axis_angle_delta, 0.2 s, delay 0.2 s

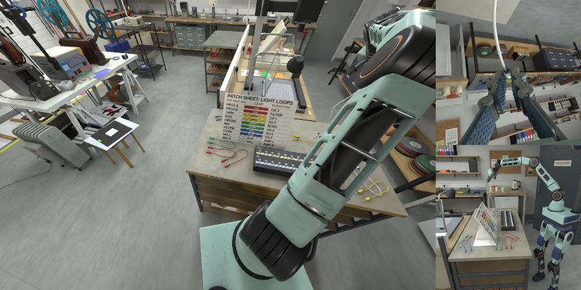R 500 -635 1308, 20 -74 -64, 97 26 0, 10. Base. Camera -4 122 1587, 64 -10 -76, -16 -99 0

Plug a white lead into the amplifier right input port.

position: -0.1 0.1 3.1; rotation: -0.68 -0.73 0.03 0.2; gripper: 0.0
base: 0.0 0.0 0.0
